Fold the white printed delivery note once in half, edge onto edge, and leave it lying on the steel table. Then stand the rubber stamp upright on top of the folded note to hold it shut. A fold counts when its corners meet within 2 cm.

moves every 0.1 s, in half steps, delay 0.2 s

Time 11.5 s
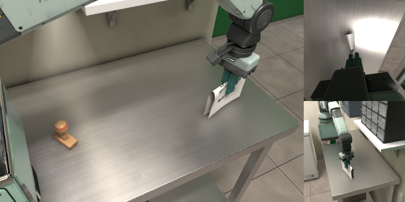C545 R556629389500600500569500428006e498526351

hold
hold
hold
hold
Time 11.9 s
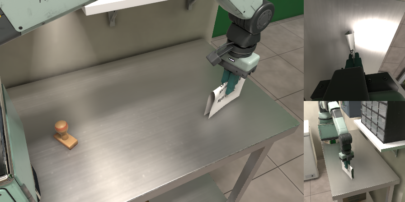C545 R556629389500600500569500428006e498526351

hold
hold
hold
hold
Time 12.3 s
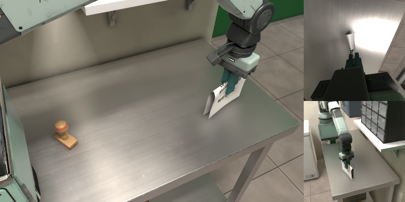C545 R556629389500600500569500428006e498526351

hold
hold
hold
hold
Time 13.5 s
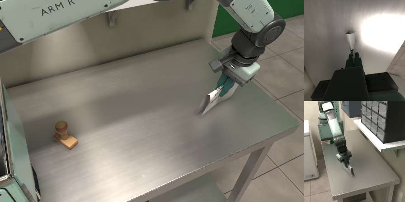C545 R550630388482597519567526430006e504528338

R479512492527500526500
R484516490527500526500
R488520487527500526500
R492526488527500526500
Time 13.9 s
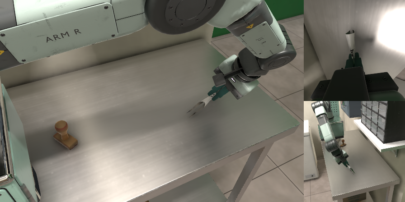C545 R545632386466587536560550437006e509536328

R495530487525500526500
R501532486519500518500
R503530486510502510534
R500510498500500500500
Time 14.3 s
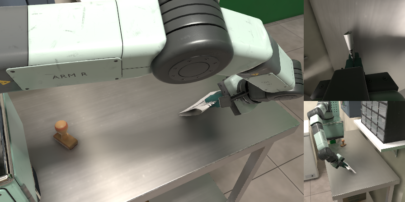C545 R544637383451572550550570448006e512553322

R494494507491500492500
hold
R498496502
hold
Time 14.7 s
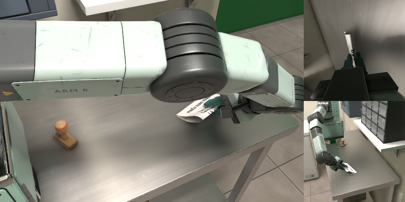C545 R544639383452572550550569448029e512551322

hold
hold
hold
hold
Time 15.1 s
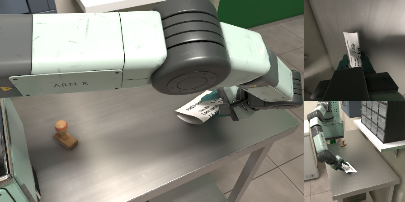C545 R544639383452573549550569447040e512551322

hold
hold
hold
R503502496488500489509
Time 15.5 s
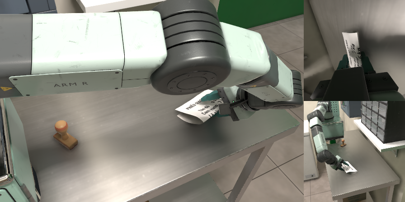C545 R544639383452573549550569447040e512551322

R506504493478500479519
R508502491473500472500
R511504488473500474524
R516500483473500474500
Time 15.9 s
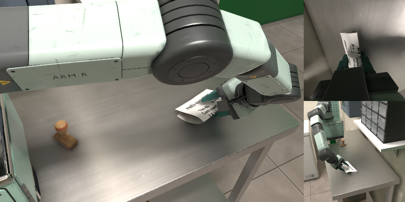C545 R544639382460581542556558441049e511542325

R519494479473500474504
R511466478472500476500
R494440478473502482500
R456442476474508497500
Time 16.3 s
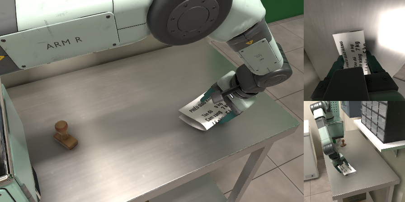C545 R548639379476594525565535432069e507529332

R418464473475514511500
R392480471477518520500
R385488472479520524500
R383492471480520526500
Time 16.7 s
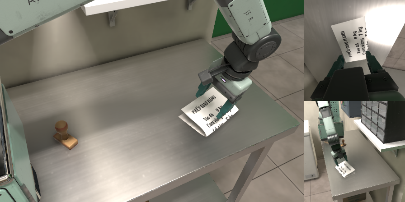C545 R537629374477597510560522423069e499514337

R383494471482518527500
R385494472483518525500
R387494474481518525500
R385492474480520526500
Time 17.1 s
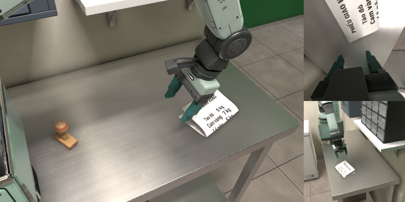C545 R514627368462593501545520413069e495507339

R387492472482520527500
R387492474483520525500
R387492474483518525500
R389492475481518525500
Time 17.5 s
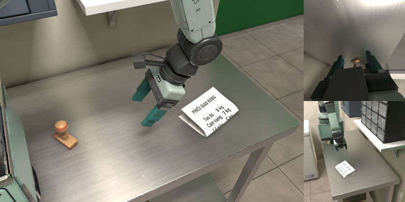C545 R490625362446584496530514406069e492503341

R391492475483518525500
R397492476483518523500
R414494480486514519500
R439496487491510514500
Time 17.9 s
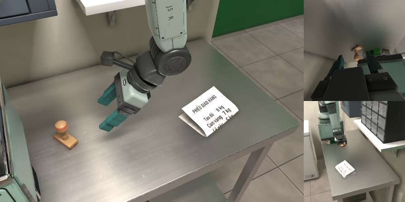C545 R467624357432573494515506401069e491503342

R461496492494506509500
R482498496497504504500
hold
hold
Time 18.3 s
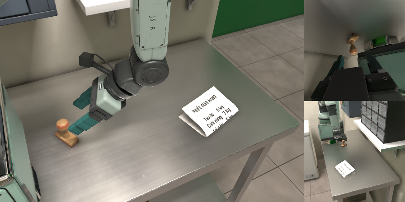C545 R456623355426567494508500400069e491504343

hold
R512472509503506496500
R522448521506512491500
R524452532505514485500
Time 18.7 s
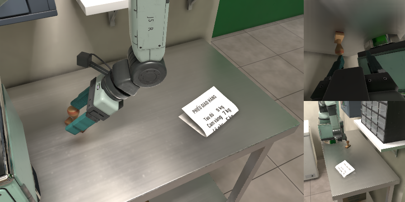C545 R456621355426567496506501400069e491502342

R517476538502514482500
R502510537497508483500
R493534531495506485500
R490538520496502489500
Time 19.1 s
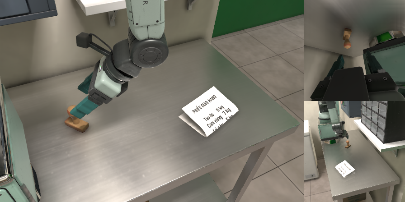C545 R460616362435576503498502400069e485493341

R493526513
R496512507499500496500
hold
hold
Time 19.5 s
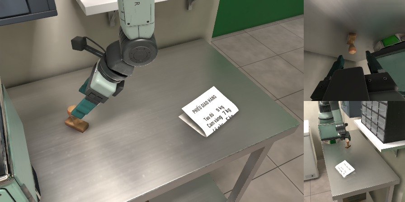C545 R458622366439579502497500400069e485496345

hold
R482524507
R465548513
R452560513
R458554505500500500497
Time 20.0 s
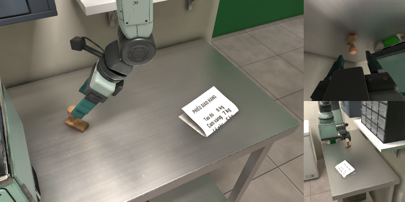C545 R456625367439579502497500400069e486500348

R465544503
R475532501
R487516501
hold
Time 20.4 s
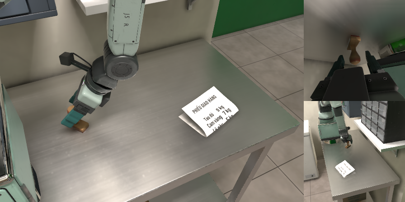C545 R448635368439579502497500400066e490509352

R500500500
R500500500500502500460
R500500500500502500460
R500500500500500500460
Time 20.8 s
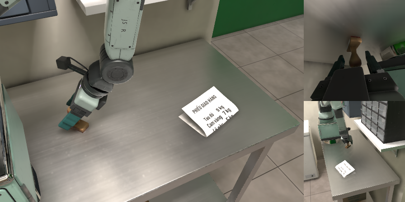C545 R447636368439579502497500400059e490510352

R500500500500500500462
hold
hold
hold
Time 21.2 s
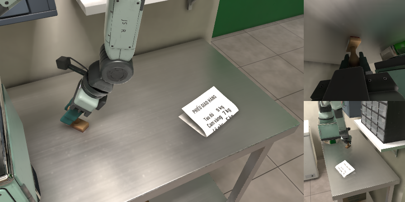C545 R447636368439579502496500400030e490510352

hold
R506468501
R518438504500502500500
R547436510500510500500
R576454516500516500500
R598476521500522500500
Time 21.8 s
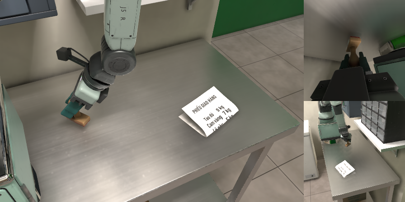C545 R451627369439579504493500400030e486501348

R610488523500524500500
R612496523500524500500
R617496525502524500500
R614498524502524500500
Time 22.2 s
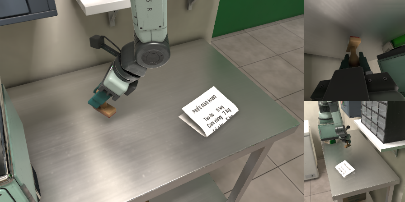C545 R473623373441579514477500403030e489501343

R617498525500526500500
R615500524500526500500
R614498524500526500500
R615498524500526500500
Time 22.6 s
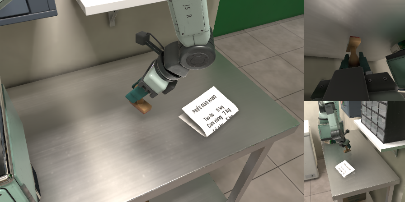C545 R496623378443579524461500408030e494507340

R615498524500524498500
R615500524500524498500
R612498523500524498500
R604498522500522500500
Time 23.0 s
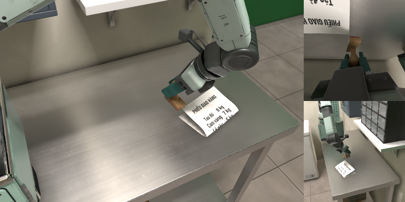C545 R520623383449579533445500416030e500516339

R590498519500520500500
R567500514500516500500
R539500508502510498500
R520502504
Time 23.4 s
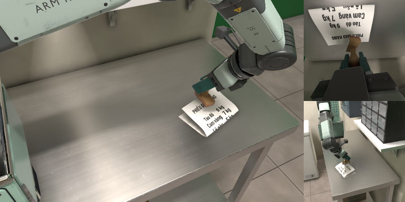C545 R538622386453579539435499424030e504528338

hold
hold
hold
R499526496
R498550491
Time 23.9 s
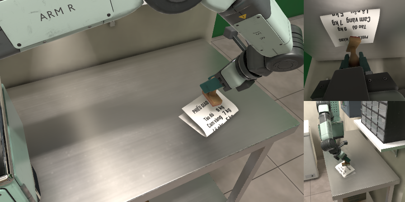C545 R541622387455579541433500426030e505529338

R497558493
R500546498
R500538500
R500528500500500500532
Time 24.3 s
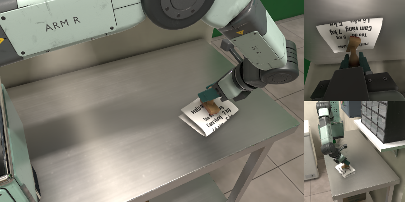C545 R540632386454579541433500426030e506537338

R500516500
hold
hold
hold
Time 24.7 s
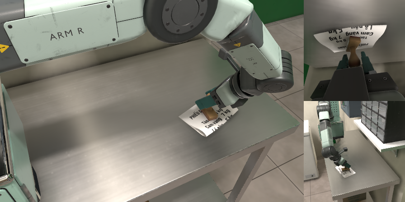C545 R540636386454579541433500426056e507540338

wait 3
R518468483500500500507
R538434467500500500508
R547410461
R538408465
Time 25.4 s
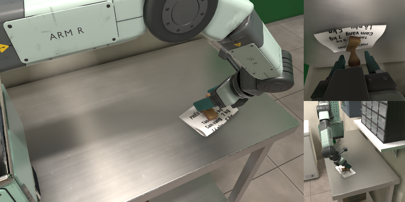C545 R543632384455579541433500426067e507537336

R538398465
R536402467
R521438480
R508476491
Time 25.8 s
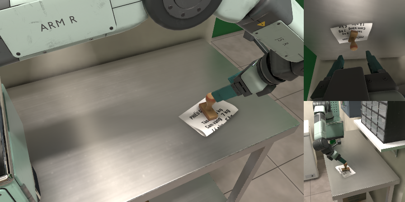C545 R551612376455579541433501426070e507529331

hold
hold
hold
hold
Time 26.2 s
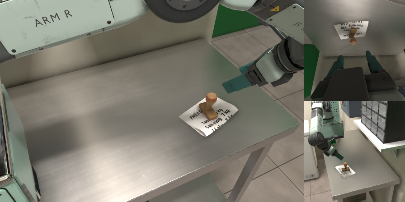C545 R553607374455579541433500426070e507528330

hold
hold
hold
hold
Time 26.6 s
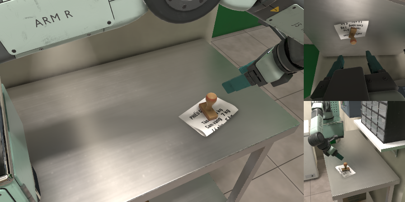C545 R553607374454579541433500426070e507528330

hold
hold
hold
hold
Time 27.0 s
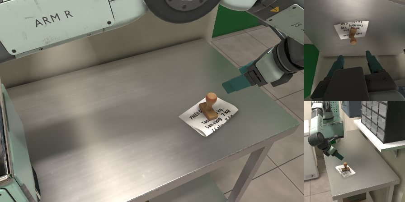C545 R553607375454579541433500426070e507528330

done
